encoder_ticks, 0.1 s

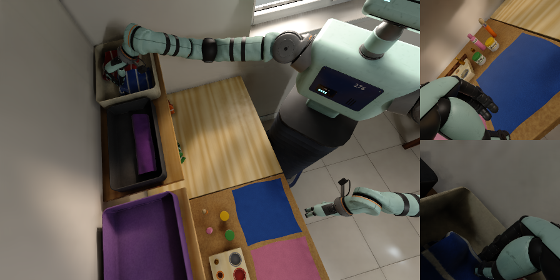R joints 39 71 16 68 63 -92 44, 502 -697 407, 20 -18 -96, 73 -63 27, 0, tips 12 30 105, 17 42 106, 3 44 106. L joints 35 60 -48 121 64 -66 46, 425 171 122, 0 0 -100, -80 59 0, 25, tips 13 -20 104, 18 -58 105, 3 -58 105. Torso joints 299. Base. Camera 669 -96 955, -28 -28 -92, -59 81 -7
2487,2856,2232,2821,2760,1003,2550,0,12,30,105,17,42,106,3,44,106,2449,2730,1507,3424,2771,1293,2575,25,13,-20,104,18,-58,105,3,-58,105,299,0,0,2048

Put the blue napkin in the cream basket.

2541,2850,2197,2747,2730,1052,2504,0,14,44,101,17,35,103,4,39,104,2449,2730,1507,3424,2772,1293,2574,26,13,-21,105,17,-58,106,3,-58,105,299,0,0,2048
